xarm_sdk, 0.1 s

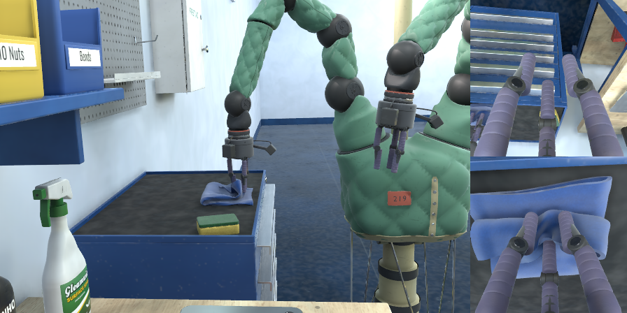R 167 -498 41, 0 0 -100, 87 50 0, 26. L 399 -131 151, 0 -13 -99, 85 53 -7, 32. Camera 1480 -367 388, -98 -11 -19, -10 99 -4
right.set_servo_cartesian([167.0, -497.7, 40.6, -180.0, 0.0, 120.0])
right.set_gripper_position(213)
left.set_servo_cartesian([399.4, -131.0, 151.1, -175.9, 6.3, 122.3])
left.set_gripper_position(270)

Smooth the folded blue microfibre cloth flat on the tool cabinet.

right.set_servo_cartesian([167.2, -497.6, 40.9, -180.0, -0.1, 120.0])
right.set_gripper_position(130)
